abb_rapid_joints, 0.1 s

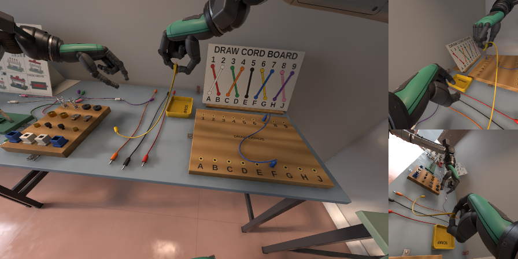R joints -36 133 73 103 114 -41 -6, 579 -45 1035, 26 16 -95, 49 82 28, 2, tips 18 33 106, 18 56 109, 6 45 63, -10 42 56, -22 42 51. L joints 87 36 -41 68 111 -76 -23, 646 123 983, -16 -55 -82, -58 72 -38, 12, tips 15 -28 124, 15 -66 125, 7 -43 74, -10 -40 66, -22 -40 59. Torso joints 127. Base. Camera 216 -18 1162, 70 -18 -69, -19 -98 6
T_ROB_R: MoveAbsJ [-36.3,132.8,72.7,103.2,113.6,-41.3,-6.3], vmax, fine, tool0;
T_ROB_R: g_MoveTo 2.0;
T_ROB_R: Set_thumb [18.3,33.5,106.2];
T_ROB_R: Set_index [18.5,56.3,108.9];
T_ROB_R: Set_middle [6.4,44.7,62.8];
T_ROB_R: Set_ring [-10.5,42.0,56.2];
T_ROB_R: Set_little [-21.9,41.8,51.5];
T_ROB_L: MoveAbsJ [87.2,36.2,-40.8,67.9,110.9,-76.4,-23.3], vmax, fine, tool0;
T_ROB_L: g_MoveTo 11.8;
T_ROB_L: Set_thumb [15.4,-27.9,124.2];
T_ROB_L: Set_index [15.1,-66.3,125.3];
T_ROB_L: Set_middle [6.6,-43.1,74.3];
T_ROB_L: Set_ring [-9.9,-40.4,66.1];
T_ROB_L: Set_little [-21.5,-39.5,59.2];
Set_torso [126.9];
Set_base [0.0,0.0,0.0];

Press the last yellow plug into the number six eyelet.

T_ROB_R: MoveAbsJ [-39.4,131.6,75.4,95.1,126.9,-55.2,-15.1], vmax, fine, tool0;
T_ROB_R: g_MoveTo 0.0;
T_ROB_R: Set_thumb [18.0,38.4,102.2];
T_ROB_R: Set_index [20.5,45.0,102.3];
T_ROB_R: Set_middle [6.4,44.7,62.7];
T_ROB_R: Set_ring [-10.7,42.2,56.0];
T_ROB_R: Set_little [-21.4,41.7,51.4];
T_ROB_L: MoveAbsJ [87.1,41.7,-45.7,78.1,100.3,-73.5,-16.1], vmax, fine, tool0;
T_ROB_L: g_MoveTo 12.1;
T_ROB_L: Set_thumb [15.3,-28.0,124.2];
T_ROB_L: Set_index [14.6,-66.2,125.2];
T_ROB_L: Set_middle [6.6,-43.2,74.5];
T_ROB_L: Set_ring [-9.9,-40.5,66.2];
T_ROB_L: Set_little [-21.2,-39.4,58.6];
Set_base [-0.1,-0.1,0.0];
